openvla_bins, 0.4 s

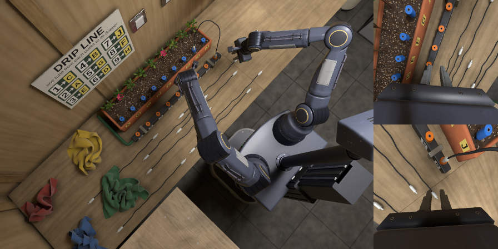R 253 -362 1316, -22 1 98, -27 -96 -5, 21. L -4 -179 1216, -3 1 100, 87 49 3, 21. Base. Camera 1307, 0 -21 -98

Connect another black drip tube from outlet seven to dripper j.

132 126 136 136 165 95 48 123 155 145 91 113 145 48 128 128 128
